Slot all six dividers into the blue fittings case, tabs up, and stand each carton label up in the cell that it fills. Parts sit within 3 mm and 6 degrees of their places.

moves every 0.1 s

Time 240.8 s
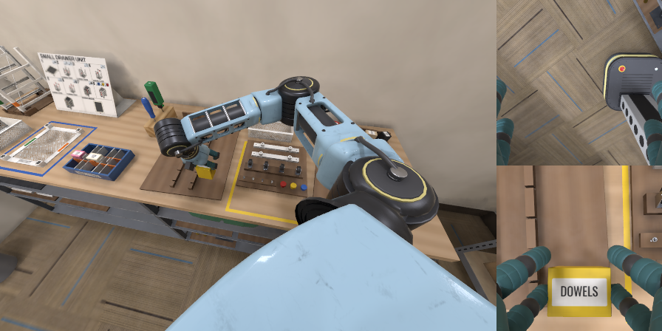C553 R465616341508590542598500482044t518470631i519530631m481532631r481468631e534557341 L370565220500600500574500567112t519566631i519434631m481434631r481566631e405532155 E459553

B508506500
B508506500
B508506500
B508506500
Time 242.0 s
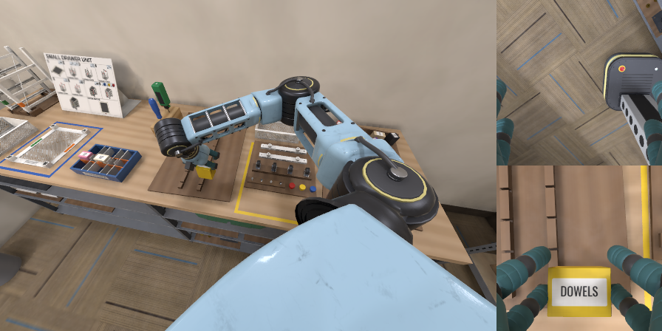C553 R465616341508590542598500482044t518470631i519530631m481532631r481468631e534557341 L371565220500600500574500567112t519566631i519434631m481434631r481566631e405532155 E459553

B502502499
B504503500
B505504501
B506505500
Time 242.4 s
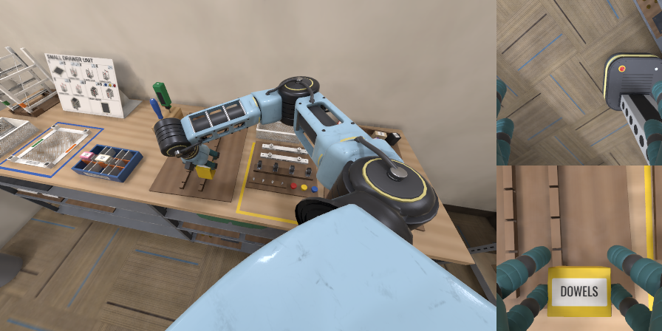C553 R465616341508590542598500482044t518470631i519530631m481532631r481468631e534557341 L370565220500600500574500567112t519566631i519434631m481434631r481566631e405532155 E459553

B507505500
B508506500
B508506500
B508506500
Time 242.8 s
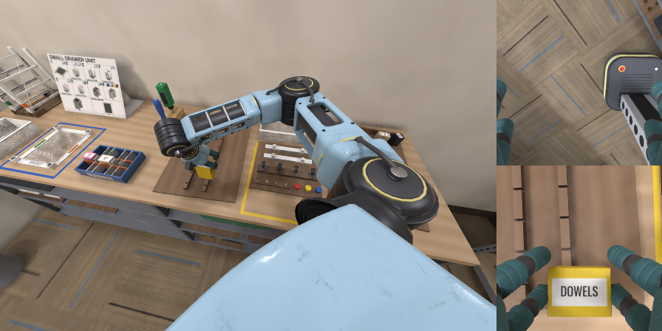C553 R465616341508590542598500482044t518470631i519530631m481532631r481468631e534557341 L370565220500600500574500567112t519566631i519434631m481434631r481566631e405532155 E459553

B508506500
B508506500
B507506500
B507505500
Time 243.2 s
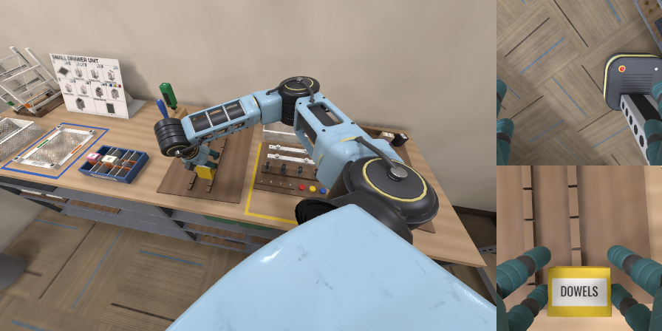C553 R465616341508590542598500482044t518470631i519530631m481532631r481468631e533557341 L370565220500600500574500567112t519566631i519434631m481434631r481566631e404532155 E459553

B506505500
B505504500
B504503500
hold
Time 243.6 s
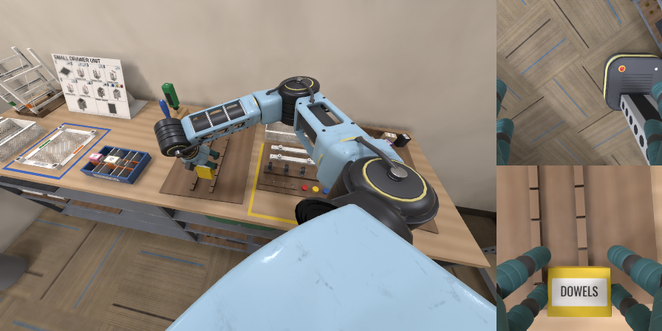C553 R465616341508590542598500482044t518470631i519530631m481532631r481468631e534557341 L370565220500600500574500567112t519566631i519434631m481434631r481566631e405532155 E459553

B501501500
hold
B501501500
hold
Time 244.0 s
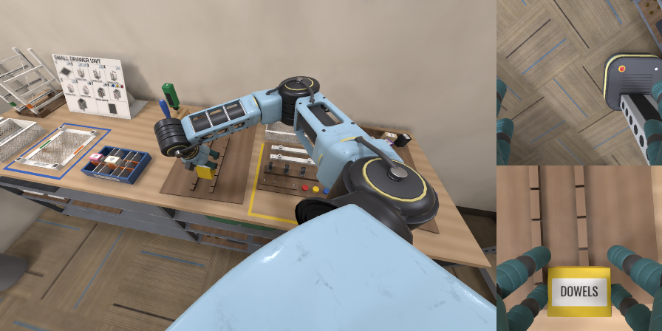C553 R465616341508590542598500482044t518470631i519530631m481532631r481468631e533557341 L370565220500600500574500567112t519566631i519434631m481434631r481566631e404532155 E459553

B502501500
B503502500
B503503500
B504503500
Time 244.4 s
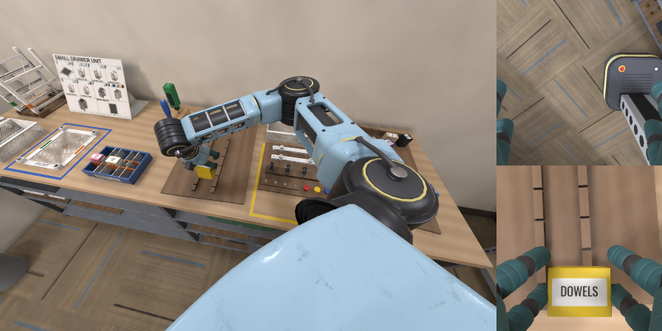C553 R465616341508590542598500482044t518470631i519530631m481532631r481468631e534557341 L370565220500600500574500567112t519566631i519434631m481434631r481566631e405532155 E459553

B505503500
B505504500
B505505500
B506505500
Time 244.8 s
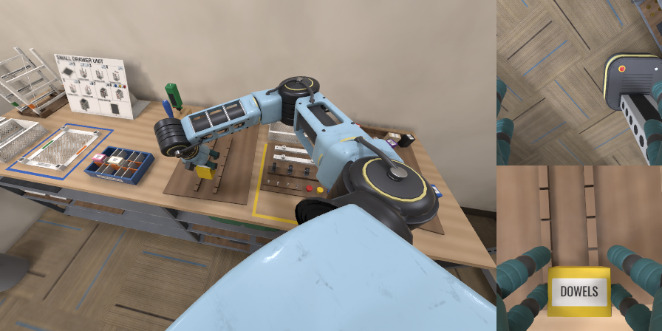C553 R465616341508590542598500482044t518470631i519530631m481532631r481468631e534557341 L370565220500600500574500567112t519566631i519434631m481434631r481566631e405532155 E459553

B507505500
B507505500
B508506500
B509506500
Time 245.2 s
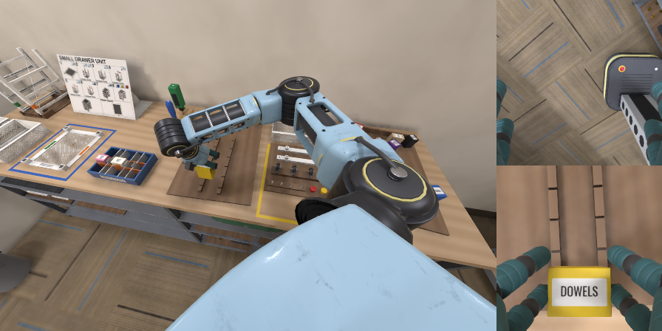C553 R465616341508590542598500482044t518470631i519530631m481532631r481468631e534557341 L370565220500600500574500567112t519566631i519434631m481434631r481566631e405532155 E459553

B509507500
B509507500
B510508500
B510508500
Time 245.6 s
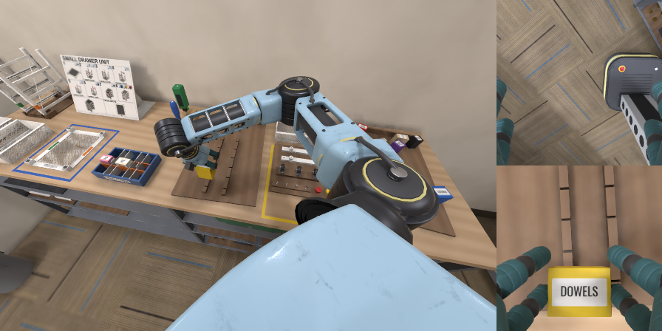C553 R465616341508590542598500482044t518470631i519530631m481532631r481468631e534557341 L370565220500600500574500567112t519566631i519434631m481434631r481566631e405532155 E459553

B510508500
B511508500
B512509500
B512509500
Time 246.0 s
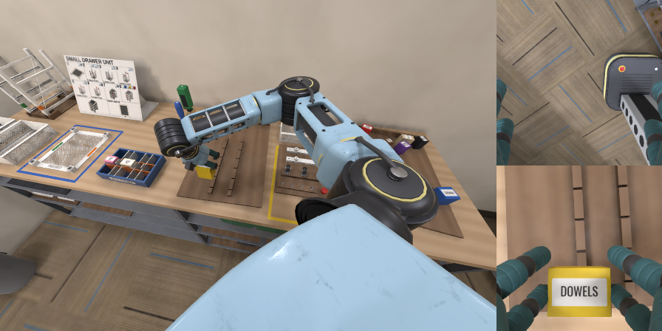C553 R465616341508590542598500482044t518470631i519530631m481532631r481468631e534557341 L370565220500600500574500567112t519566631i519434631m481434631r481566631e405532155 E459553

B512509500
B512510500
B513510500
B513510500
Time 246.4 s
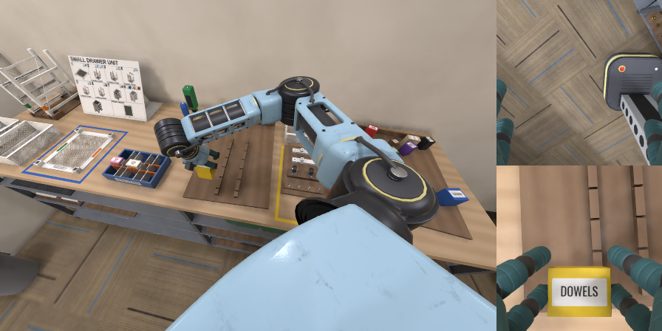C553 R465616341508590542598500482044t518470631i519530631m481532631r481468631e534557341 L370565220500600500574500567112t519566631i519434631m481434631r481566631e405532155 E459553

B513510500
B514510500
B514510500
B514511500
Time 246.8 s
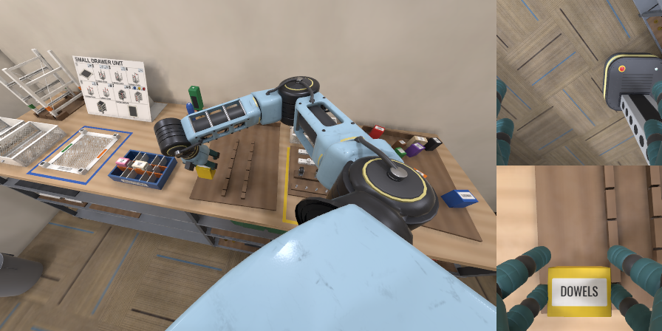C553 R465616341508590542598500482044t518470631i519530631m481532631r481468631e533557341 L370565220500600500574500567112t519566631i519434631m481434631r481566631e404532155 E459553

B514511500
B514511500
B514511500
B514511500
